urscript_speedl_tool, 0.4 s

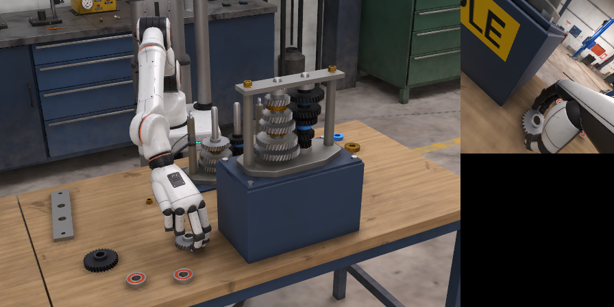R -126 855 1322, 0 100 0, 56 0 -83, 59, tips 21 24 176, 35 104 178, 9 105 178, -14 58 85, -30 58 77. Base. Camera 1676, -1 43 91, 100 2 0

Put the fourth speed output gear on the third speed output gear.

speedl(in_tool([0.002, 0.000, -0.057, 0.00, 0.00, 0.00]), a=5)
rq_move(172)
set_thumb([0.000, -0.011, 0.004])
set_index([0.000, 0.005, 0.002])
set_middle([0.001, 0.004, 0.001])
set_ring([-0.002, 0.004, -0.008])
set_little([-0.001, 0.003, -0.008])
set_base([0.000, 0.000, 0.000])
